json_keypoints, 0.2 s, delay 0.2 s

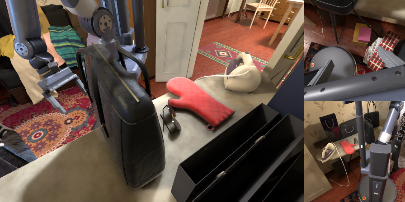R 336 -29 874, 19 46 -87, 97 -24 9, 110. Camera 697 341 1277, -71 -12 -70, -16 99 -1
{"arm": {"points": [313.7, -84.6, 977.8, 273.5, -14.0, 868.2, 399.3, -44.7, 879.3]}}

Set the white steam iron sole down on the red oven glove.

{"arm": {"points": [282.3, -28.1, 1060.0, 222.1, 21.7, 948.2, 352.0, 19.0, 952.6]}}
